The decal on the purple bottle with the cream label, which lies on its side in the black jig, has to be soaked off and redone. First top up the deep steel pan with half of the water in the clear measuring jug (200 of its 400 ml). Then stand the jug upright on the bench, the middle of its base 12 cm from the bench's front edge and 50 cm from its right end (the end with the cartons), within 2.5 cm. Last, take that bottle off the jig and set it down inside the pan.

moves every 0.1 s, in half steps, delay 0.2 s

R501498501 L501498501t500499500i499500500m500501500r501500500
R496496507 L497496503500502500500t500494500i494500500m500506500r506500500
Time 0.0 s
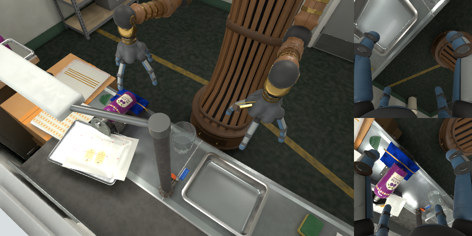C557 R455693439500600500583500445195t500390679i609500679m500609679r391500679e509648525 L580689365500600500417500555196t500610679i610500679m500390679r390500679e630652451

R491492516 L492492503499506501500t500488500i488500500m500512500r512500500
R478484529 L480486506499514504500t500489500i488500500m500512500r512500500
R467478543 L468478511499520504500t500492500i496500500m500504500r504500500
R466478545 L466476512499520504500t500498500e498494482
R473484535 L475482509499516504500t500499502i489500502m500511502r511500502e516494474
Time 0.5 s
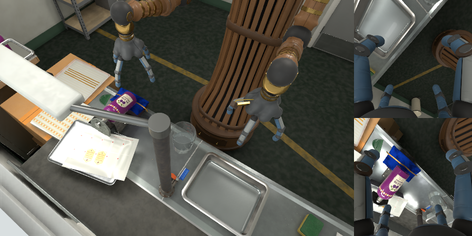C557 R450690445500600500583500445195t500390679i609500679m500609679r391500679e508648528 L575686366498600500422499563174t500596679i597500679m500403679r403500679e629651450

R481486526 L483488506499514504500t500504500i498500500m500502500r502500500e521494473
R482486525 L486488506500512503500t500500499e515494476
R482486525 L486488506500512503500t500489500i488500501m500512501r512500501e507494479
R481486526 L482486505499512504500t500498499i501500499m500499499r499500499e504494482
R475484532 L476482508499514504500t500501500e499492480
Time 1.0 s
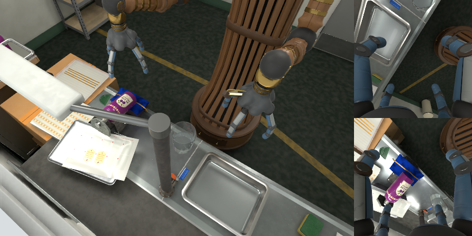C557 R444686453500600500583500445195t500390679i609500679m500609679r391500679e507648530 L569682368495600499432498573166t500594679i592500680m500408680r408500680e633650445

R471480536 L472480509500518506500t500504499e498490479
R468480539e469490521 L471480511500520506500e495490479
R466480542e451484539 L469478509499520504500e492490479
R462478546e445480550 L465474511497522506500e492488476
R460476551e446476551 L464474512499524507500e494488475
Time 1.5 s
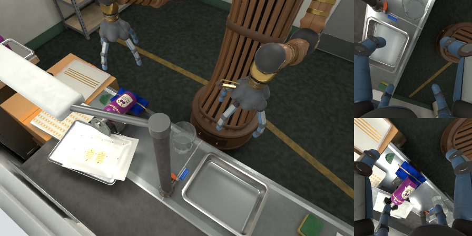C557 R435682462500600500583500445195t500390679i609500679m500609679r391500679e501646536 L560677370491600499446496584169t500594679i594500679m500406679r406500679e632648441

R456474555e448474549 L459476514500524506500e488486475
R448468564e448470549 L448474514499526507500
R442466569e448468549 L434478517499524507500
R441464571e449464551 L426484520499520504500
R445464566e452464548 L420492523499516504500
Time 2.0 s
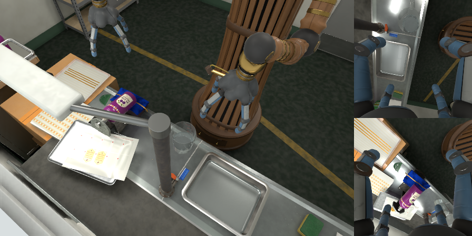C557 R421674479500600500583500445195t500390679i609500679m500609679r391500679e487640551 L545670374486599500467495594170t500594679i595500679m500405679r405500679e628645435

R452468559e463470536 L416494522499512504500
R463476548e474478522 L419496522499510504500
R477482533e482482513 L428498520499508504500
R491488519 L445498517500506503500
L465498511500504503500
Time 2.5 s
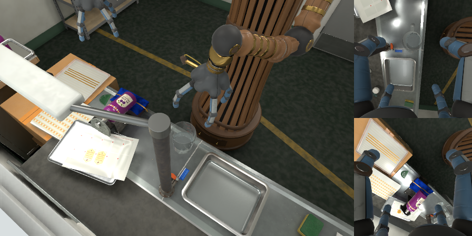C557 R408668493500600500584500445195t500390679i609500679m500609679r391500679e479633561 L522669380484599501479496598170t500594679i595500679m500405679r405500679e617638429

L482498508
R504496501 L494498503500502503500
hold
hold
hold
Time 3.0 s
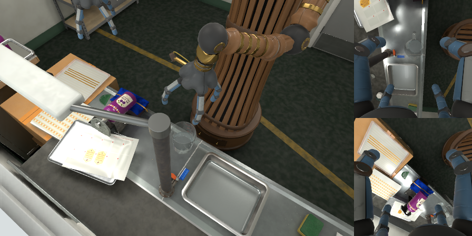C557 R407667494500600500583500445195t500390679i609500679m500609679r391500679e479633561 L516669381483599502482495598170t500594679i595500679m500405679r405500679e614636428

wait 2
R506496500 L506496500
hold
R506496500 L506498500
hold
L504498501
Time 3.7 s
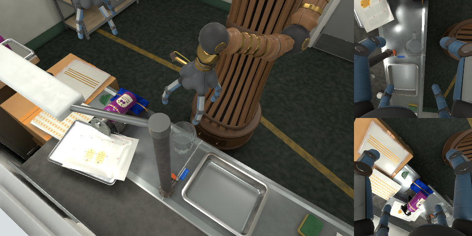C557 R407667494500600500583500445195t500390679i609500679m500609679r391500679e479633561 L516669381483599501482495598170t500594679i595500679m500405679r405500679e614637428

hold
R504502501 L504504501
R504512501e493510502 L504514501e498512496
R503524500e490524502 L503526500e497526494
R503534500e493534499 L503536500e496536496
R503544500e497538497 L503544500e499538499
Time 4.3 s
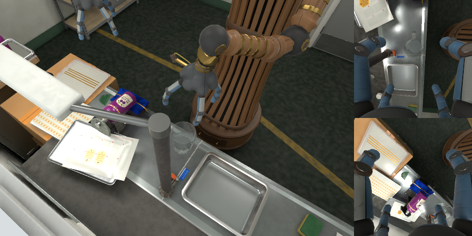C557 R408670494500600500583500445195t500390679i609500679m500609679r391500679e479636562 L516673381483599501482495598170t500594679i595500679m500405679r405500679e614640428

R503550500e500540497 L503550500e499540501
R504542501e498538496 L504544501e497538500
R504536501e497536497 L504536501e497536497
R504536501e496536496 L504536501e497536497
R504536501e496536496 L504536501e496536496
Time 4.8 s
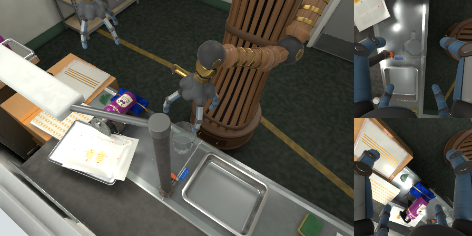C557 R407683494500600500583500445195t500390679i609500679m500609679r391500679e479647562 L516685381483599501482495598170t500594679i595500679m500405679r405500679e614652429

R503536500e496536496 L503536500e497536497
R503538500e496536496 L503538500e497536497
R503536500e494536497 L501538501e497536497
R503534503e494536497 L503536503e497536497
R503534503e496536496 L504536501e497536497
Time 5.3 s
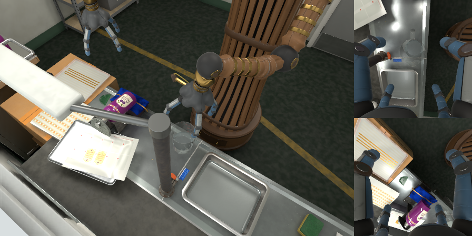C557 R407694494500600500583500445195t500390679i609500679m500609679r391500679e479658562 L516696381483599501482495598170t500594679i595500679m500405679r405500679e614663429

R504538501e497538497 L503538500e497536497
R503538500e496538496 L503540500e497538497
R503538500e496538496 L503538500e497538497
R503538500e494538497 L503538500e497538497
R504534501e494538497 L503534500e497538494
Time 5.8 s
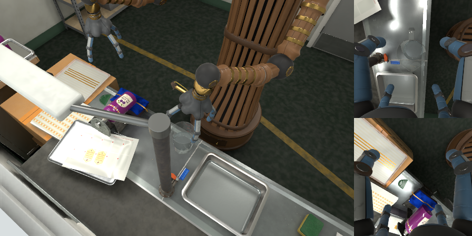C557 R407705494500600500583500445195t500390679i609500679m500609679r391500679e479669562 L516708381483599501482495598170t500594679i595500679m500405679r405500679e614674429

R504526501e491536497 L503528503e496536493
R503514500e491522497 L504516501e496522496
Le497506497
hold
R504500501
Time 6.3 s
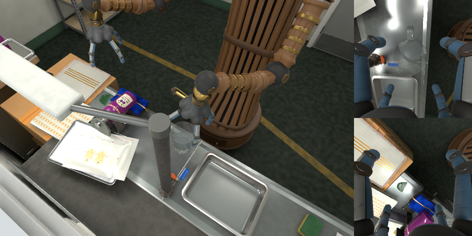C557 R407711494500600500583500445195t500390679i609500679m500609679r391500679e478677562 L516714381483599501482495598170t500594679i595500679m500405679r405500679e614682428

hold
hold
L497508500499498501500t500495500i496500500m500504500r504500500
L494518497t500493500i491500500m500509500r509500500
L491530497500496500500i495500500m500505500r505500500
